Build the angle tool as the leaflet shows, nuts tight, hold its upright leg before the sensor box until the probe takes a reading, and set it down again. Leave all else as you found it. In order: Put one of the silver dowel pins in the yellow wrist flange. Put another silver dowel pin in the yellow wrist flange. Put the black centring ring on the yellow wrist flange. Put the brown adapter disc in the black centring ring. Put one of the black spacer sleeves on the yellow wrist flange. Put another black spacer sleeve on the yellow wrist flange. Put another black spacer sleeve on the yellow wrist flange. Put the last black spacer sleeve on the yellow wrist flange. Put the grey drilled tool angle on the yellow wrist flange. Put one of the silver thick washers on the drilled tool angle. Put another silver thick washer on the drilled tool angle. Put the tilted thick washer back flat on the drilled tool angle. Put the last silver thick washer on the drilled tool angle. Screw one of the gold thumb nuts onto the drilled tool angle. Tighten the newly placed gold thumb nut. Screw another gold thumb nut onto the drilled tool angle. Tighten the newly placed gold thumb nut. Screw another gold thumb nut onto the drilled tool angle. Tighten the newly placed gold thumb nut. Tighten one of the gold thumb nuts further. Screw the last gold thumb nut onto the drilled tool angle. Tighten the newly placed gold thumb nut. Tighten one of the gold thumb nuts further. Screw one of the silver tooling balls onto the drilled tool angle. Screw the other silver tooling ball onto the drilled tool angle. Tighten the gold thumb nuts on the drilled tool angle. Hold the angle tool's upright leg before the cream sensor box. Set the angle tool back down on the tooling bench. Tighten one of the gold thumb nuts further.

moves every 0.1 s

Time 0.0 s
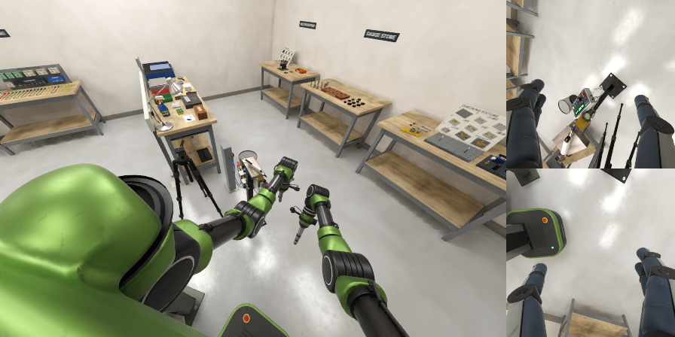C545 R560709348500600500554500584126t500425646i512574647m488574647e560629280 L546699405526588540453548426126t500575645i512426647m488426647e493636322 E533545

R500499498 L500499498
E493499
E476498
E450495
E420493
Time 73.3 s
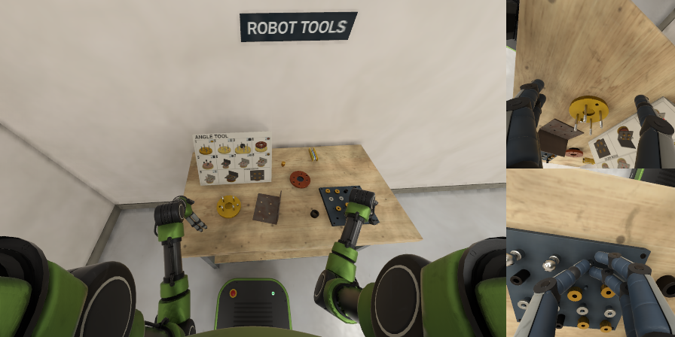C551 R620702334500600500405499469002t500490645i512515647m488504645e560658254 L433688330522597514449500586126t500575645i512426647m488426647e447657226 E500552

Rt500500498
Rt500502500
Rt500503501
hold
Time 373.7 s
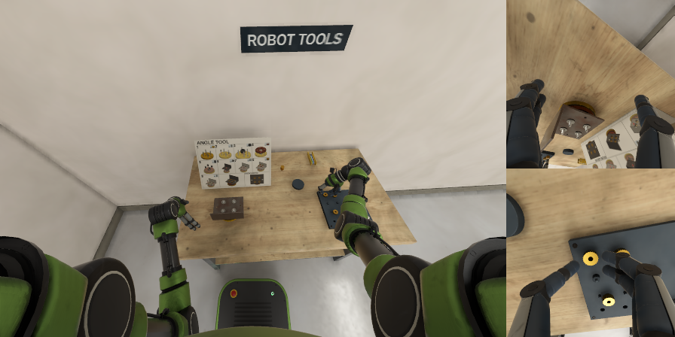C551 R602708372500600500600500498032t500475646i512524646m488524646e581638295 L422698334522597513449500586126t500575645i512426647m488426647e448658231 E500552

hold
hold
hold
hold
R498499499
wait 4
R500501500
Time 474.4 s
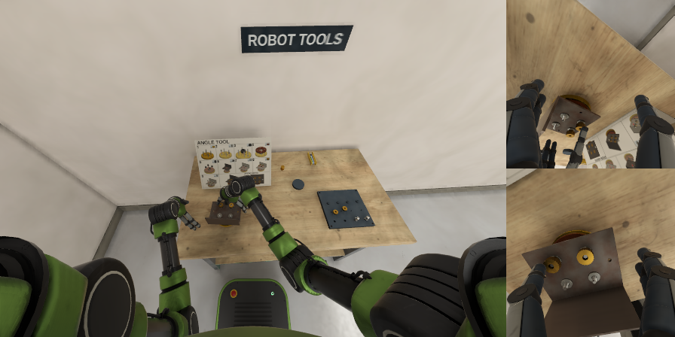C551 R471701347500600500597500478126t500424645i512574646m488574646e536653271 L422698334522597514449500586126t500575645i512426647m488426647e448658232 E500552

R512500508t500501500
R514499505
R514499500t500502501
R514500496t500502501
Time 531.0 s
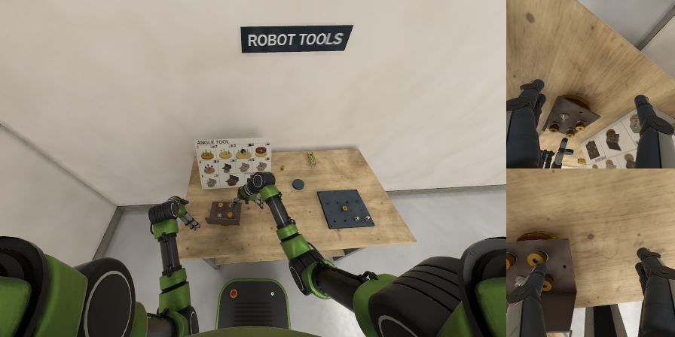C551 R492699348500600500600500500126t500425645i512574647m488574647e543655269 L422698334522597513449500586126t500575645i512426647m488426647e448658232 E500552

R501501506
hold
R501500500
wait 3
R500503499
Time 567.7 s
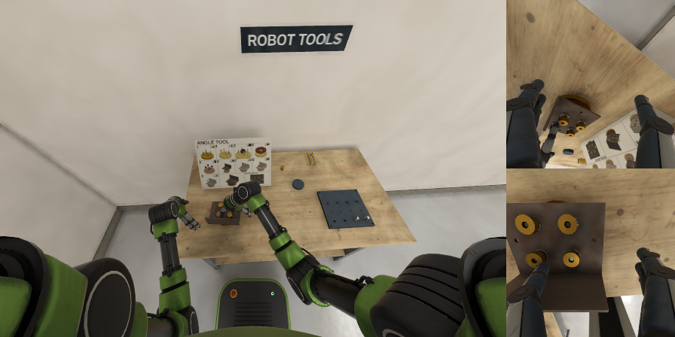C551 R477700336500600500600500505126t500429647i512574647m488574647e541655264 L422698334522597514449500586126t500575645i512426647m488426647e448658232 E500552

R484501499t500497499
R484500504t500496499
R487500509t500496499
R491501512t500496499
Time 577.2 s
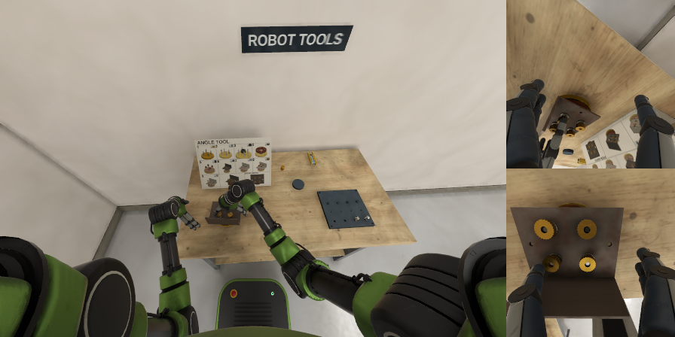C551 R471701338500600500600500506126t500422645i512574647m488574647e538654268 L422698335522597513449500586126t500575645i512426647m488426647e448658232 E500552

R507500514t500503501
R511500509
R514499505t500505502
R516499500
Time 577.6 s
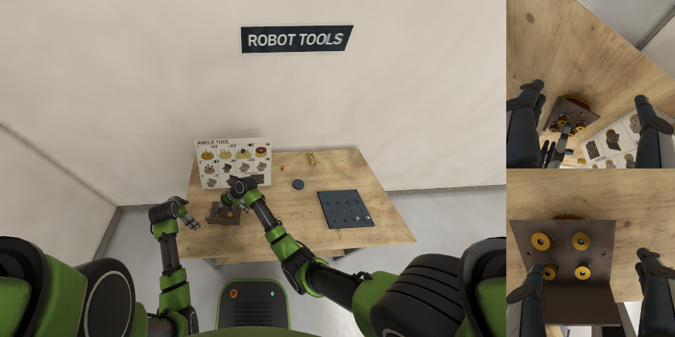C551 R474701341500600500600500505126t500422644i512574647m488574647e537653270 L422698334522597514449500586126t500575645i512426647m488426647e448658232 E500552

R516500495t500506502
R513500491
R510500487t500505502
R506500485
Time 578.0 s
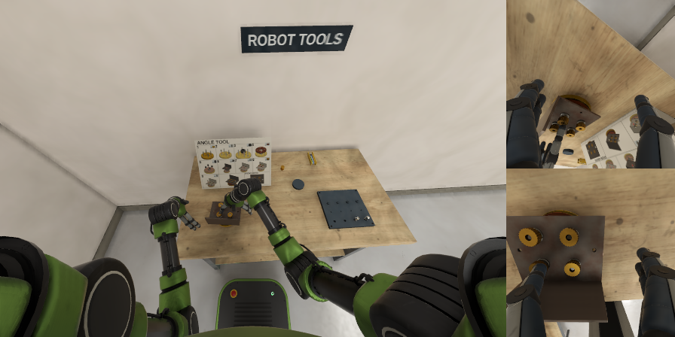C551 R477701340499600500600501505126t500425645i512574647m488574647e540655267 L422698334522597513449500586126t500575645i512426647m488426647e448658232 E500552

R502501484
R496501484
R491501486
R487501489t500499500
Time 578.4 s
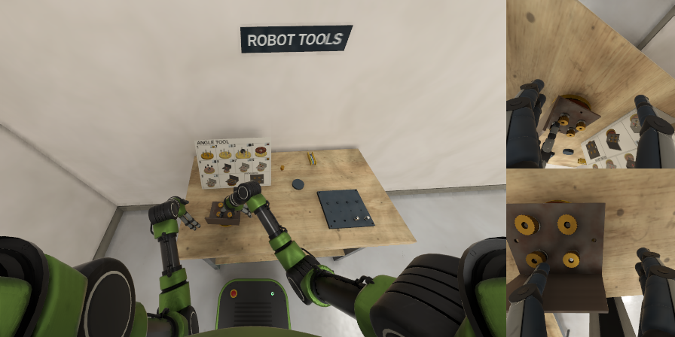C551 R476700335499600500600501505126t500429647i512574647m488574647e541655264 L422698334522597514449500586126t500575645i512426647m488426647e448658232 E500552

R485501493t500498499
R485501499t500497499
R486501505t500496499
R489501511t500496499
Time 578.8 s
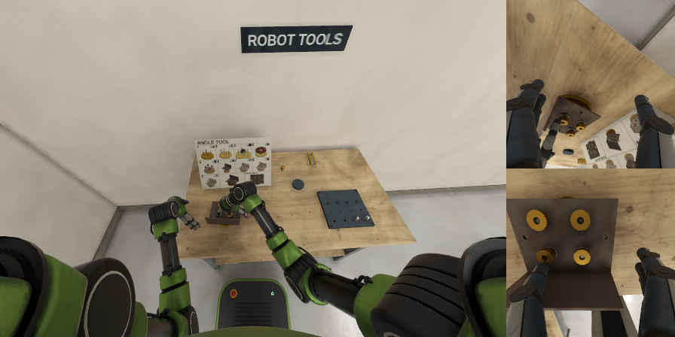C551 R472701335500600500600500505126t500425646i512574647m488574647e539655265 L422698335522597514449500586126t500575645i512426647m488426647e448658232 E500552

R493501514t500497499
R499500515t500499499
R504500514
R509499511t500502500
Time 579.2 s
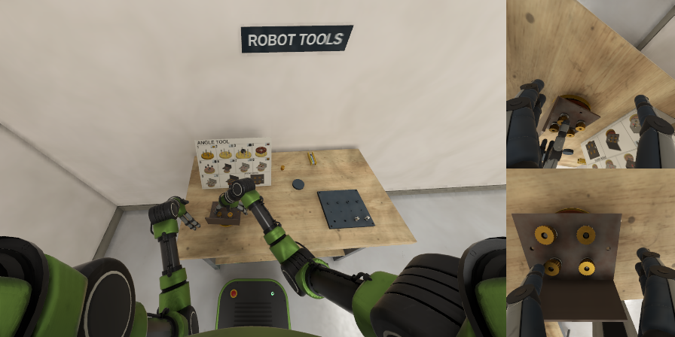C551 R471701340500600500600500505126t500422644i512574647m488574647e537654269 L422698334522597513449500586126t500575645i512426647m488426647e448658232 E500552

R512499507
R514499503t500504502
R516499499
R515500494
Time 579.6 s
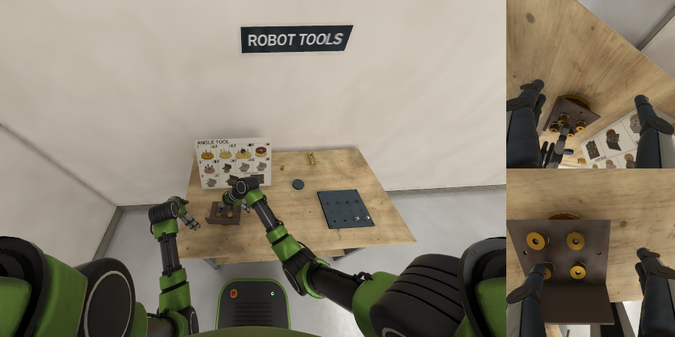C551 R475701341500600500600500505126t500424645i512574647m488574647e538654269 L422698334522597514449500586126t500575645i512426647m488426647e448658232 E500552

R513501490t500503502
R509502486t500503501
R505501484
R499501483
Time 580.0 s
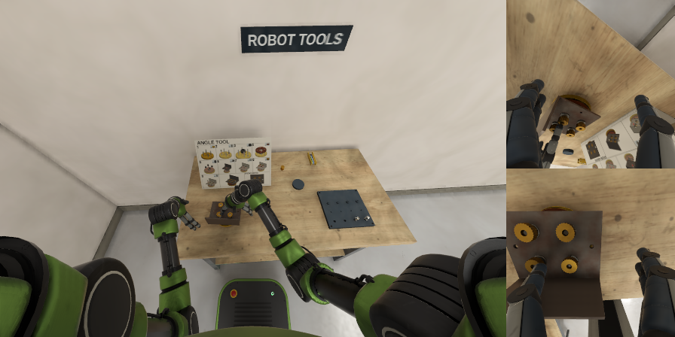C551 R478701338500600500600500505126t500425646i512574647m488574647e541655266 L422698334522597513449500586126t500575645i512426647m488426647e448658232 E500552

R494501484
R489500488
R486500492
R484500497t500499500
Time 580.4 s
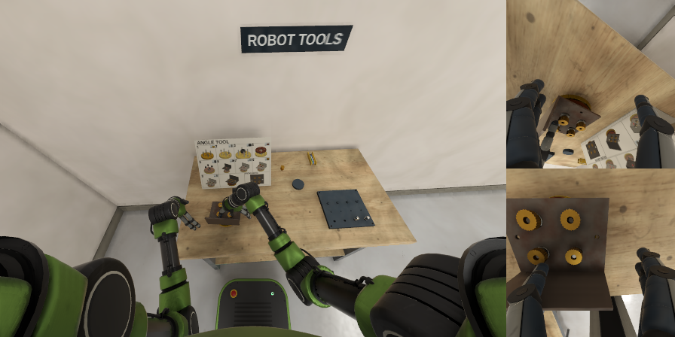C551 R475701334500600500600500505126t500428646i512574647m488574647e541656264 L422698335522597514449500586126t500575645i512426647m488426647e448658232 E500552

R484500503t500498500
R487500508t500498499
R490500512t500497499
R496501514
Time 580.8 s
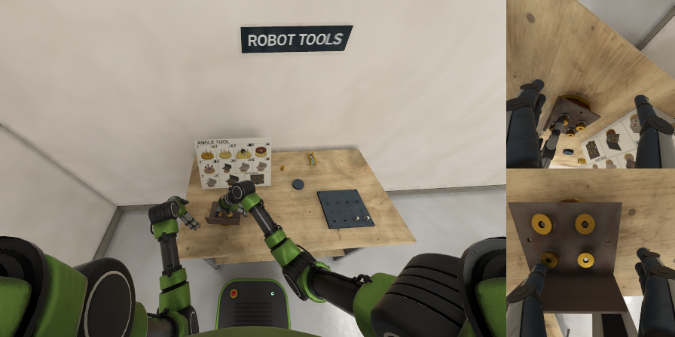C551 R471701337500600500600500505126t500424645i512574647m488574647e538654267 L422698335522597514449500586126t500575645i512426647m488426647e448658232 E500552

R501501515
R507500513t500501500
R511500510
R514499506t500503501
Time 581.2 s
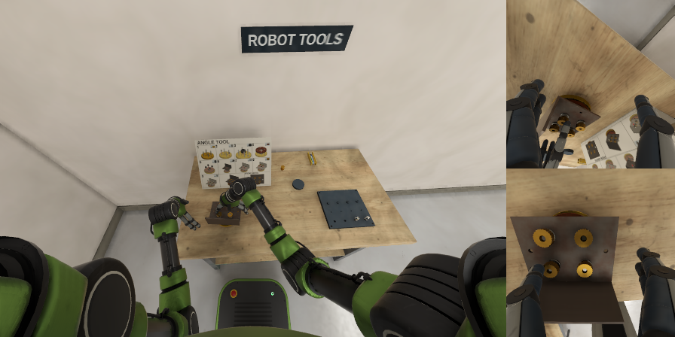C551 R473701341500600500600500505126t500422644i512574647m488574647e537653269 L422698334522597513449500586126t500575645i512426647m488426647e448658232 E500552

R515499502t500504502
R515499497t500504502
R514499492t500504502
R509499490
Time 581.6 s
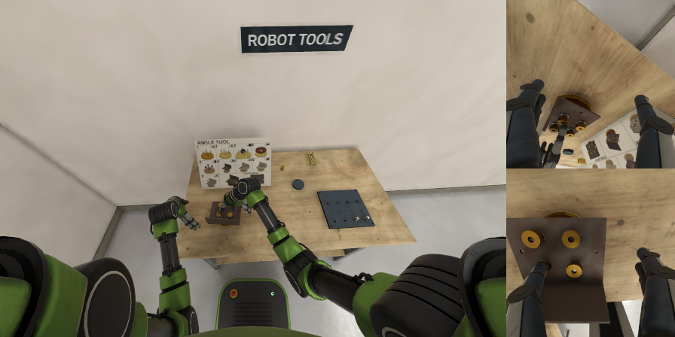C551 R477701340500600500600500505126t500424645i512574647m488574647e539654268 L422698334522597513449500586126t500575645i512426647m488426647e448658232 E500552

R505500490t500503501
R501500493t500503501
hold
hold
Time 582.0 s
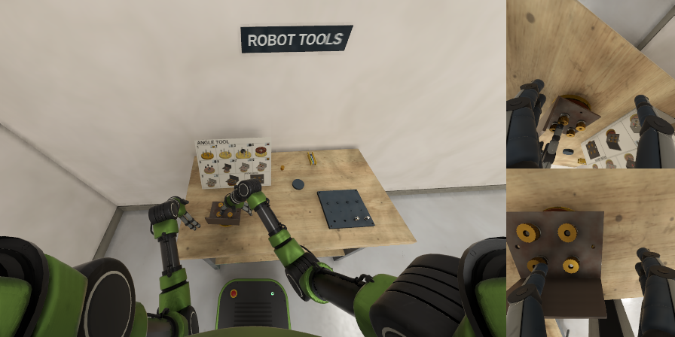C551 R477700338500600500600500505126t500426646i512574647m488574647e540655266 L422698334522597513449500586126t500575645i512426647m488426647e448658232 E500552

R501500498
hold
Rt500501500
R501500497t500499500
R501500496
R500500493
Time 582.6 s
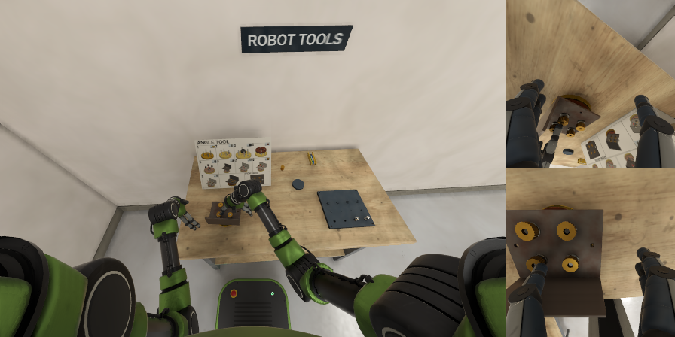C551 R477700338500600500600500505126t500425646i512574647m488574647e540655266 L422698334522597514449500586126t500575645i512426647m488426647e448658232 E500552

R499500489
R495501487
R491500488
R488500492
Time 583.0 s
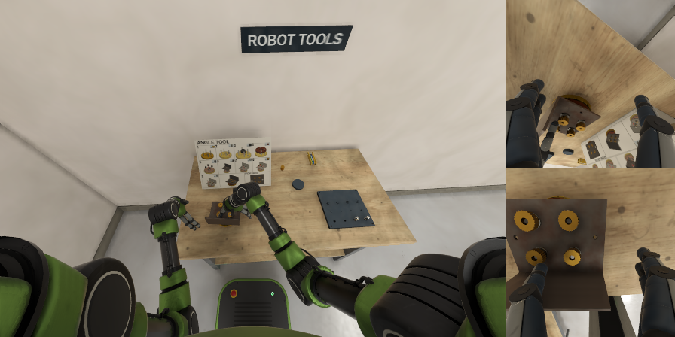C551 R476701334500600500600500505126t500426646i512574647m488574647e541656264 L422698334522597514449500586126t500575645i512426647m488426647e448658232 E500552

R486500497t500499499
R486500502
R487499507
R491499511
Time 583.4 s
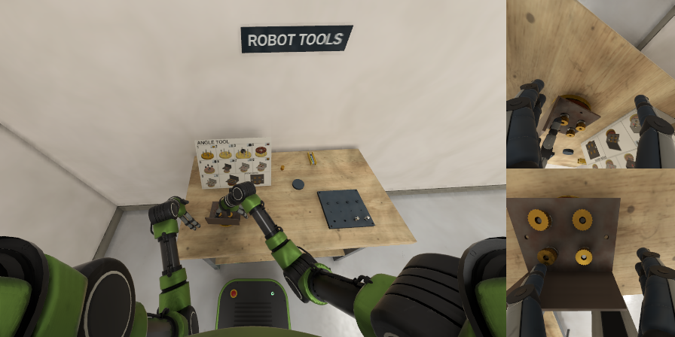C551 R472701335500600500600500505126t500425645i512574647m488574647e539655265 L422698335522597513449500586126t500575645i512426647m488426647e448658232 E500552

R495500513
R500500514
R505500514
R510500512
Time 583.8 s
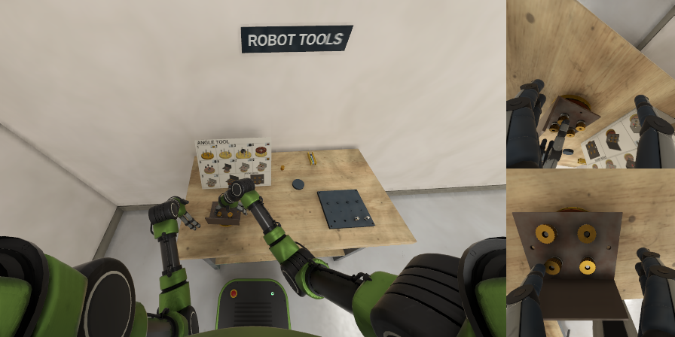C551 R471701340500600500600500505126t500423644i512574647m488574647e537654269 L422698334522597514449500586126t500575645i512426647m488426647e448658232 E500552

R513500508
R515500503t500502502
R516500498t500503502
R515500493t500504502
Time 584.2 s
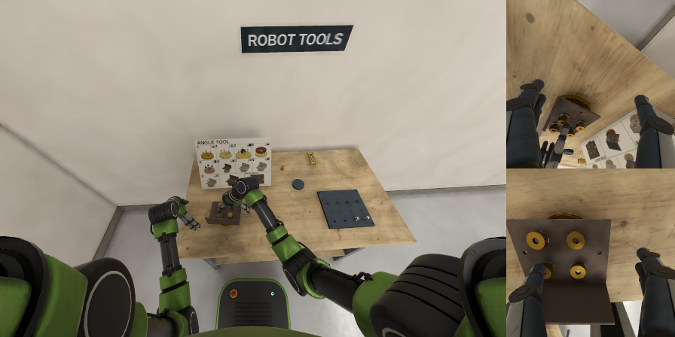C551 R475701341500600500600500505126t500423645i512574647m488574647e538654269 L422698334522597513449500586126t500575645i512426647m488426647e448658232 E500552

R513500488
R509500485t500504502
R504500484t500504501
R499500484
